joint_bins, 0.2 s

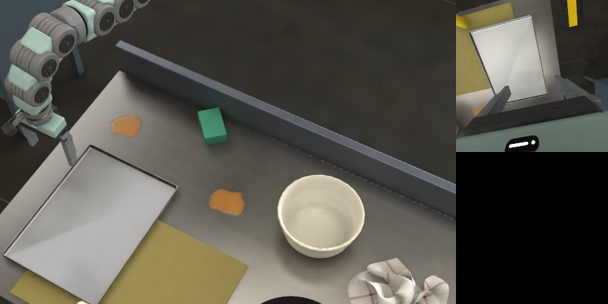R joints 27 27 -11 6 -4 -35 -6, 777 -132 244, 0 0 -100, 0 -100 0, 110. Torso joints 505. Base. Camera 1423 751 1729, -48 -28 -83, -49 87 -1

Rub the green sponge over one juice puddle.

128 128 128 128 128 128 128 255 128 124 137 128
